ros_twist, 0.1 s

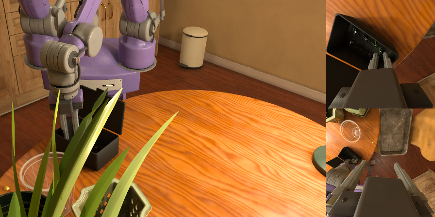R 529 -236 360, 0 0 -100, 0 -100 0, 80. L 400 -31 48, -5 3 -100, 4 -100 -4, 16. Camera 1129 85 600, -83 15 -53, 13 99 9

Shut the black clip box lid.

right_twist: {linear: {x: 0.000, y: 0.000, z: 0.000}, angular: {x: 0.00, y: 0.00, z: 0.00}}
right_gripper: {position: 0.080}
left_twist: {linear: {x: 0.005, y: 0.005, z: 0.202}, angular: {x: -0.02, y: -0.12, z: -0.09}}
left_gripper: {position: 0.016}
